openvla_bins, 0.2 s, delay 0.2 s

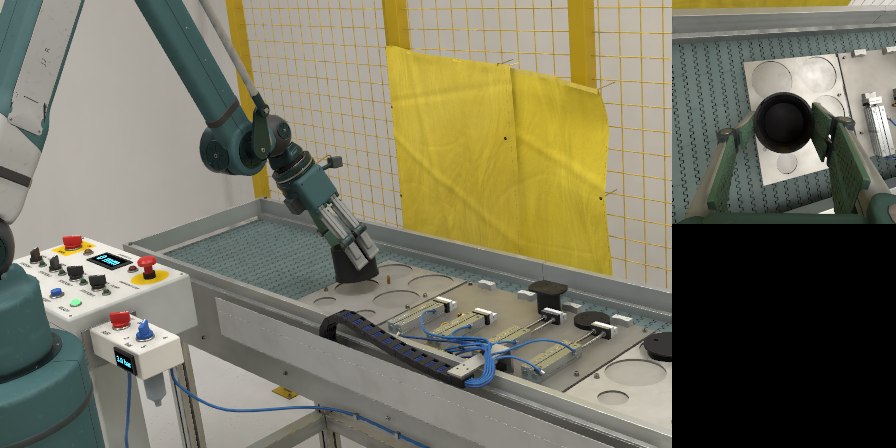R 32 56 2013, 54 76 36, 47 8 -88, 90. Camera 753, -12 -94 -31

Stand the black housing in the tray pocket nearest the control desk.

128 129 128 128 128 128 125
